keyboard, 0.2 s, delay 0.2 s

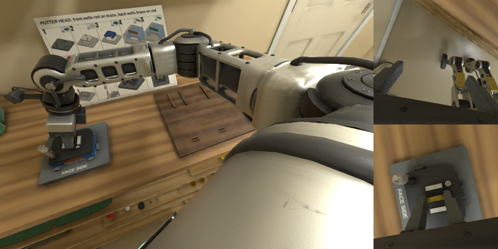R -339 370 245, -35 93 -14, -35 0 94, 29. L -434 205 -117, 0 100 0, 77 0 64, 110. Base. Head -44 51. Camera 429, 0 78 63, 100 0 0

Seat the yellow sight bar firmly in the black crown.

R> f3 x29
